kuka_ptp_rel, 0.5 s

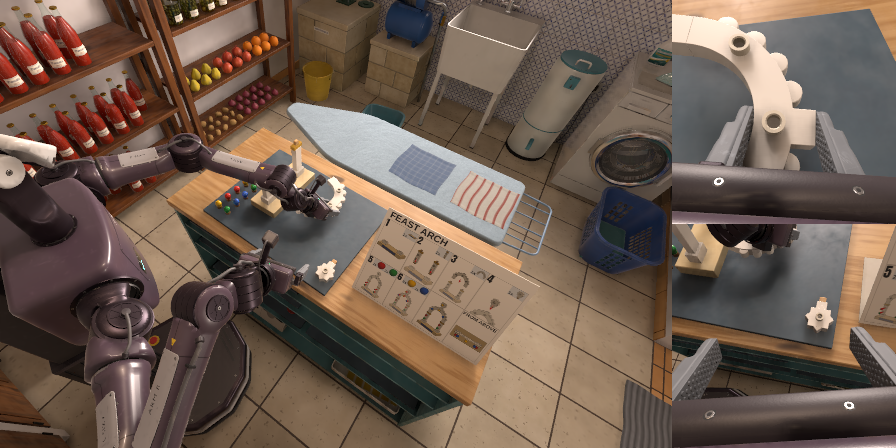R joints 60 105 -22 138 -61 25 -67, 412 -254 281, 58 41 -71, 57 -82 0, 110. L joints 86 0 -92 55 -55 -39 -44, 719 -53 62, 72 1 -70, 2 -100 1, 51. Torso joints 690. Base. Camera 253 -610 968, 39 44 -81, 80 -60 6

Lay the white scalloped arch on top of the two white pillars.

L: PTP_REL {A1 1.10, A2 0.17, A3 1.18, A4 0.47, A5 -1.88, A6 0.04, A7 0.46}
L: GRIP(41.2)
